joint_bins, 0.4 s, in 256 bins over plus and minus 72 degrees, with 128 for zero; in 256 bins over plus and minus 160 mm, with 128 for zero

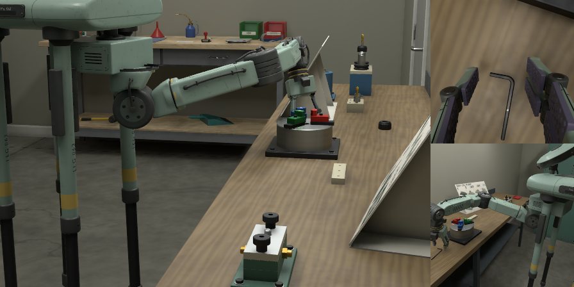R joints -27 106 -93 76 91 -105 -23, 540 504 36, 29 -17 -94, -81 -57 -14, 57. Torso joints 617. Base. Camera 1251 -1548 492, -44 87 -23, 89 45 -1

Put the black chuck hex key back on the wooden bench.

128 129 129 127 129 127 127 135 128 128 128 128
